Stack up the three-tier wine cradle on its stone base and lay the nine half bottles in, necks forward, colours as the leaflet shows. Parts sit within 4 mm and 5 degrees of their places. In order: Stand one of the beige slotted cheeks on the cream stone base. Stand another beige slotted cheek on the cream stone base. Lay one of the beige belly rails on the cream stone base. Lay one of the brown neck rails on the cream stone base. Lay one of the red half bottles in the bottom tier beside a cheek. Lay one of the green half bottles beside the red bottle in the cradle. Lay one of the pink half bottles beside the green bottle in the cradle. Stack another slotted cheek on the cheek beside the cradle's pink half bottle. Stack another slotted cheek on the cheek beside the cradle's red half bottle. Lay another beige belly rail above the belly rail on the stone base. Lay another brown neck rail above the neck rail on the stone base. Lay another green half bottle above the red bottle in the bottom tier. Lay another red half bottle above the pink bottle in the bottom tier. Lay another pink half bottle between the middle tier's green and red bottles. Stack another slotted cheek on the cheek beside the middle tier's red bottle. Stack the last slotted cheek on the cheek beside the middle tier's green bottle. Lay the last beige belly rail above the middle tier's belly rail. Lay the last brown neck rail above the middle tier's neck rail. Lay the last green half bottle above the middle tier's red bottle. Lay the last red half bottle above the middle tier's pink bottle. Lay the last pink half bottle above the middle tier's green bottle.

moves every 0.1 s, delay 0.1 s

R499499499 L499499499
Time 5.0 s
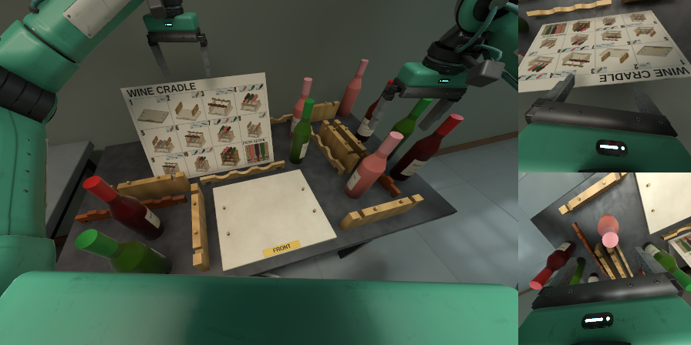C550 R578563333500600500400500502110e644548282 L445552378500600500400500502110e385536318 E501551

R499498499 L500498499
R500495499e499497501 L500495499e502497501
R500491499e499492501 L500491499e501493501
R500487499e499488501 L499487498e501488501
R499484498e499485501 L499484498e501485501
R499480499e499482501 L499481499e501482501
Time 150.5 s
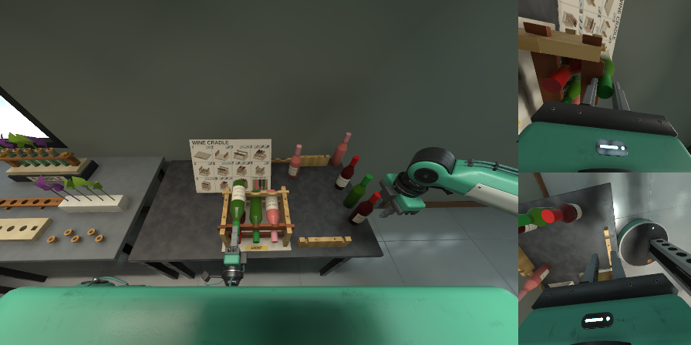C549 R595628316500600500503500400028e657560248 L474657313498498600500400498040e384640253 E500549

R514504524500500500500
R520509534
R525512540
R528511541 L499500497
R530507538e495502519 L499499486e500500497
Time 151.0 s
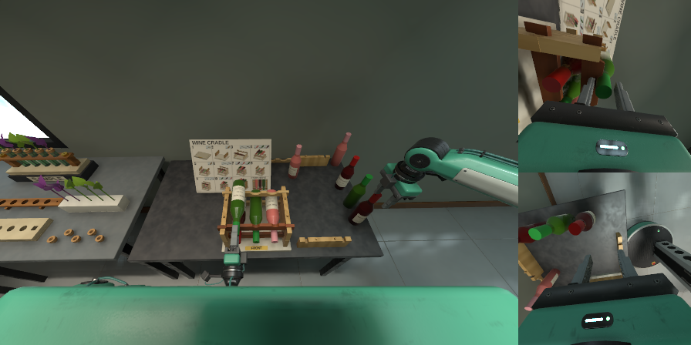C549 R606633333500600499503499400048e655563256 L474657312498498600500400498038e384641252 E500549

R529502533 L499498475e500501492
R520502522 L499495470e500502489
R510506511 L499490473499500500500
R504505503 L499476484498500500500
L497462496496500500500
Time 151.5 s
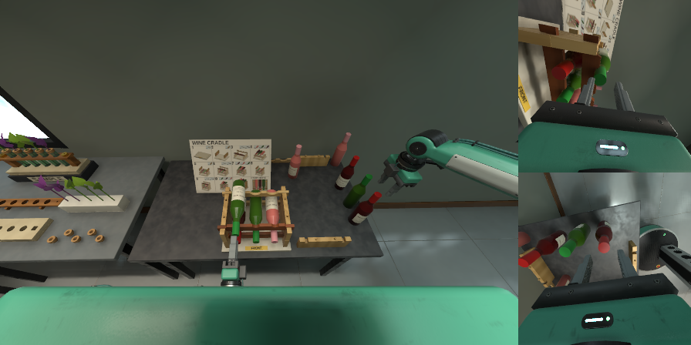C549 R616636344500600500503500400048e654564261 L474652301498500600500400500038e383641248 E500549

L494454509491500500500e493494509
L491455520486499500500e494493517
L487460531483499500500e495490524
L484468538481500499500e494487528
L482477544481500499500e491484532
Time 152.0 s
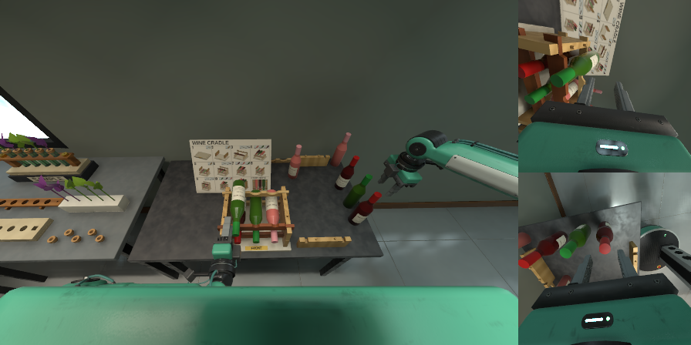C549 R616636344500600500503500400048e654564261 L469632313497525597499403525038e379637257 E500549

L481485546480500500500e491481534
L481490547480500500500e491479534
L481494548480500499500e491477533
L480498549480500499500
L478499549480500499500
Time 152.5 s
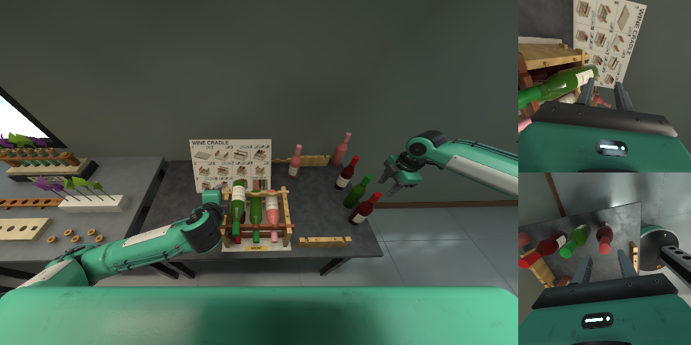C549 R616636344500600500503500400048e654564260 L459627338498557582499418557038e375625273 E500549

L473498546479500499500
L466497540479500500500
L459495527480500499500
L453493513481500499500
L450491493481500499500
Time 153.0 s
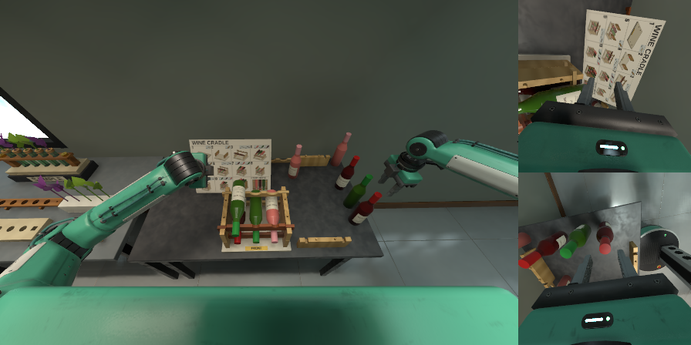C549 R616636343500600500503500400048e654563260 L441625356498583556498444583038e367612280 E500549

L450490477480500500500
L453490464480500500500
L456491457479500499500
L460493453479500499500e469468474
L461494451480500500500e468462471
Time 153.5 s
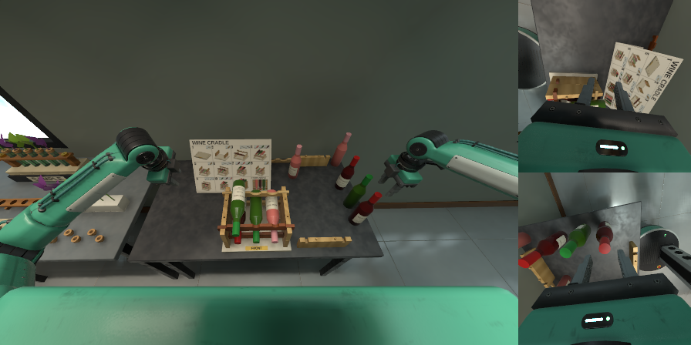C549 R616636344500600500503500400048e654564260 L418621339500597524497476597038e351598269 E500549

L461497450482500500500e471462466
L461501451484500500500e473463460
L463508455489500500500
L467515461493500500500
L478520473
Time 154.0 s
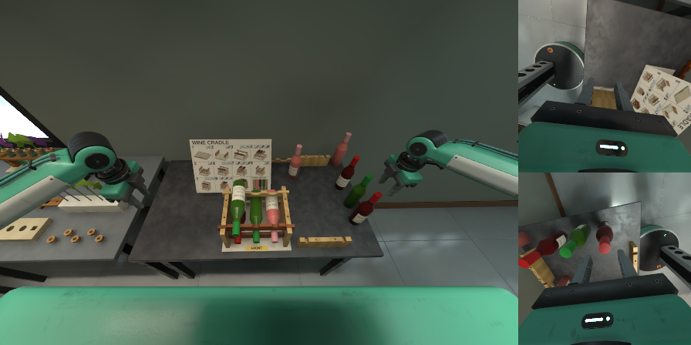C549 R616636344500600500503500400048e655564260 L399623316500600501498499600038e337576247 E500549

L488520487
L496514496
hold
hold
hold
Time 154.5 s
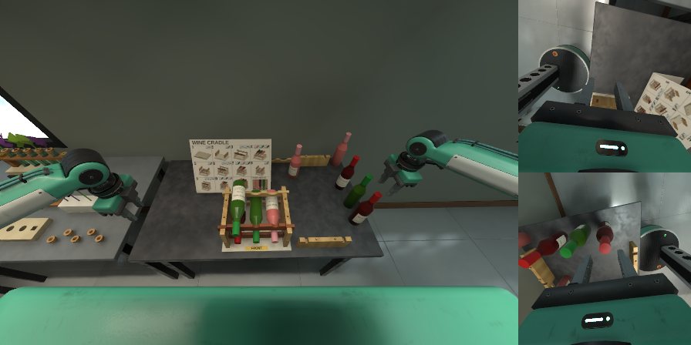C549 R616636344500600500503500400048e655564260 L396629313500600500498500600038e336571242 E500549

hold
hold
R499512499
R498525500
R498533499
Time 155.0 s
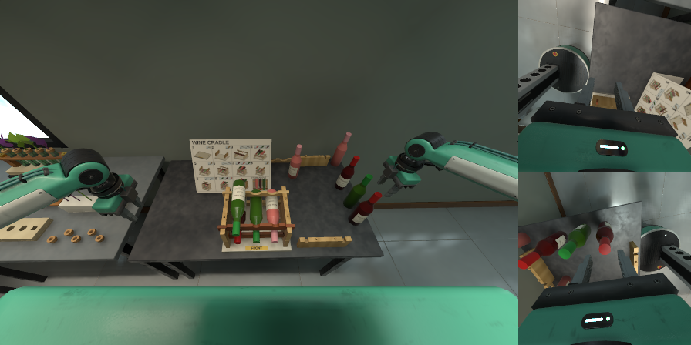C549 R616641344500600500502500400048e654565262 L396628313500600500498500600038e336572242 E500549

R499531499
R500525499
R500517499
R500509499
R500504499
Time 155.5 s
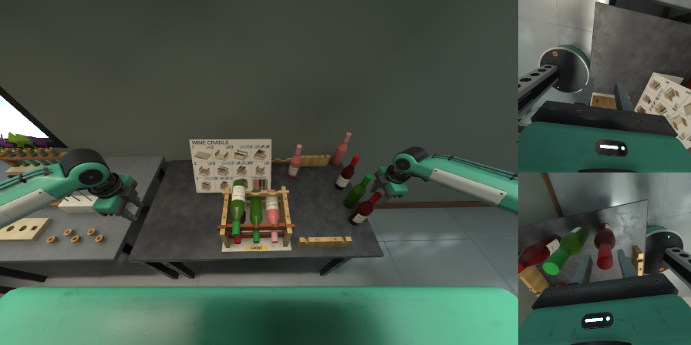C549 R616653344500600500503500400048e653568264 L396628313500600500498500600038e336571242 E500549

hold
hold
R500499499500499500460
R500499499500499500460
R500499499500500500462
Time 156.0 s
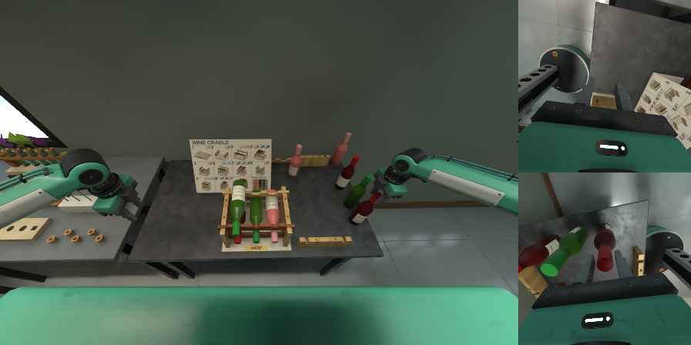C549 R616653344500600500503500400026e653568264 L396628313500600500498500600038e336571242 E500549

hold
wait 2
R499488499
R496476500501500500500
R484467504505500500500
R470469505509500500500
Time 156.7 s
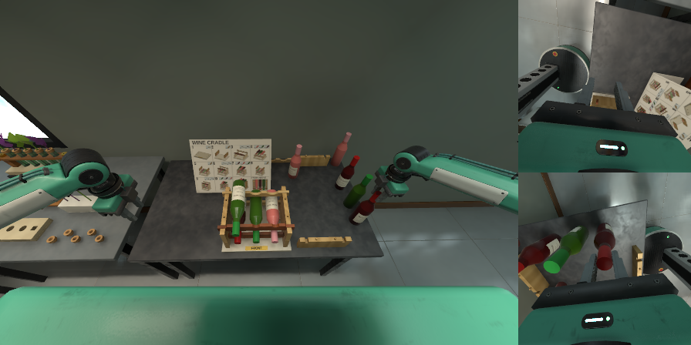C549 R614648344500600501503501400029e653567262 L396628313500600500498500600038e335571242 E500549

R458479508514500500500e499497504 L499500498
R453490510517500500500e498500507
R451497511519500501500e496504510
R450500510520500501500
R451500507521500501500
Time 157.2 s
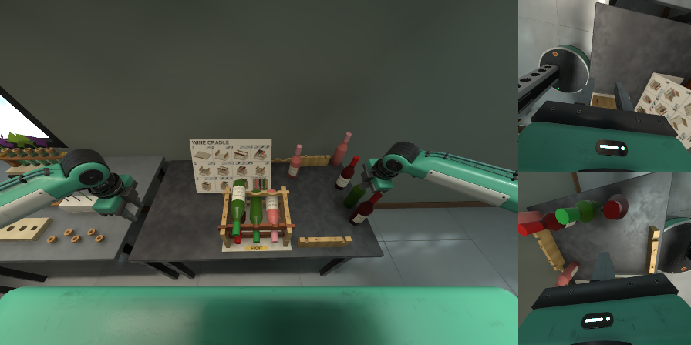C549 R592641349500596528503528404000e652568266 L396629313500600500498500600038e336571242 E500549

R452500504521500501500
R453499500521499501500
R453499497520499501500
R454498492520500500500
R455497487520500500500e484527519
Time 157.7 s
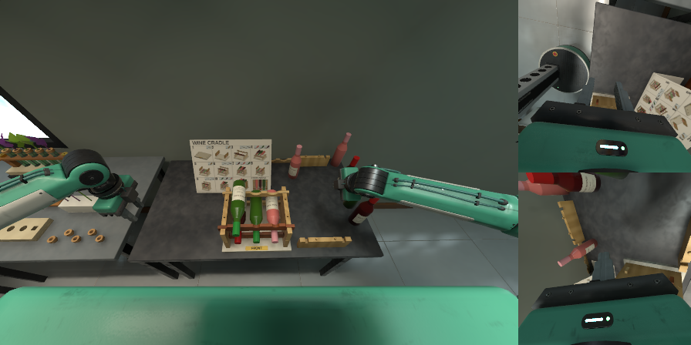C549 R567641350498580560503561420000e647579274 L396629313500600500498500600038e336571242 E500549

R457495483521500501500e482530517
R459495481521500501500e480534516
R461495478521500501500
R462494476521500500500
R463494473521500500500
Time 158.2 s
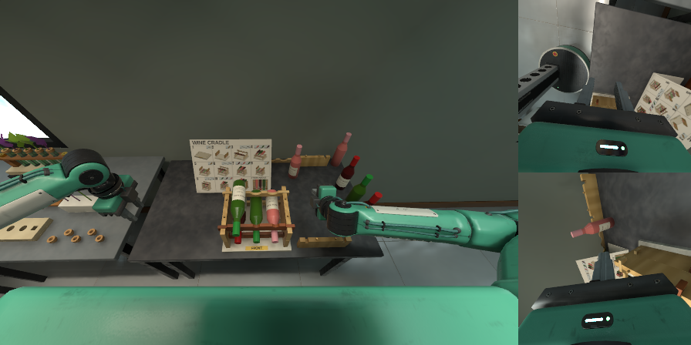C549 R546639341497553585501585447000e636597281 L396629313500600500498500600038e336571242 E500549

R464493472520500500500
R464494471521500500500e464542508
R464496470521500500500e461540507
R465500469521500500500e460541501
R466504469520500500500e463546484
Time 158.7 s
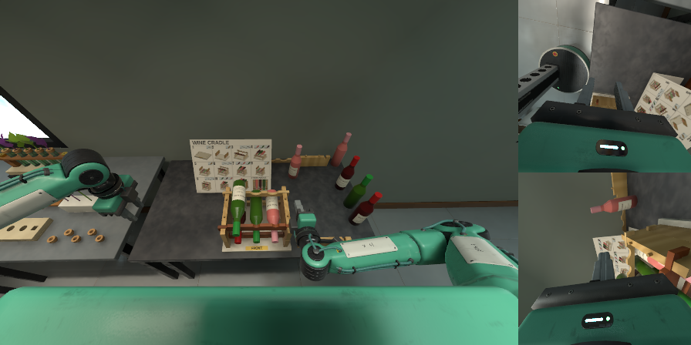C549 R527636326497519598501598481000e618619284 L396629313500600500498500600038e336572242 E500549

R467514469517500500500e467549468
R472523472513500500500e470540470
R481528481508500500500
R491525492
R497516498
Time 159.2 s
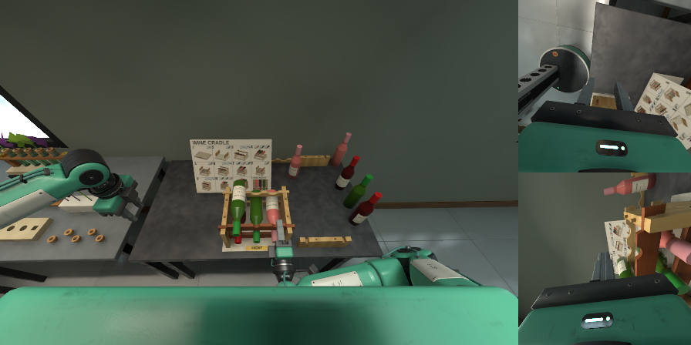C549 R513646314498496600500600504000e605636273 L396629313500600500498500600038e336572243 E500549

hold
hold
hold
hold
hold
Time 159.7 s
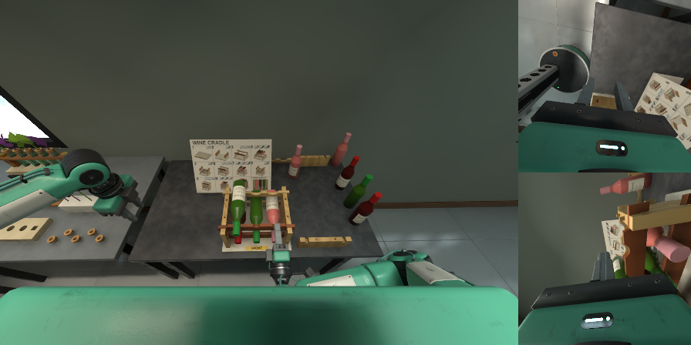C549 R512649313497496600500600504000e604636272 L396629313500600500498500600038e336572242 E500549

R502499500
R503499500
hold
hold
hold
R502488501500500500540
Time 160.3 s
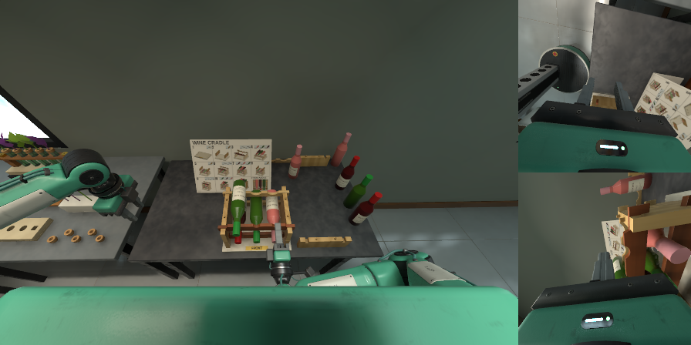C549 R513649314497496600500600504000e605636272 L396629313500600500498500600038e336572242 E500549

R506477504498500500540
R516471512493502500540e516486509
R527472519488503500526e523479511
R535480524485505501500e528475508
R538489526482505501500e529474504
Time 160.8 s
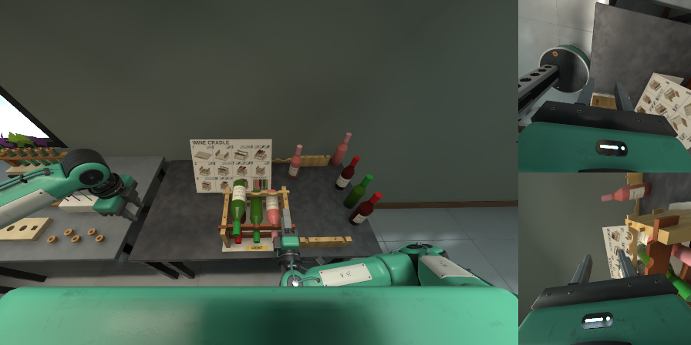C549 R522637321501512599500599488049e614628276 L396629313500600500498500600038e336572242 E500549

R537495525481506501500e528475503
R537497524481505501500e527473503
R536499524481505502500e526471503
R537501523481506502500e525471502
R538502522481506502500e524470500
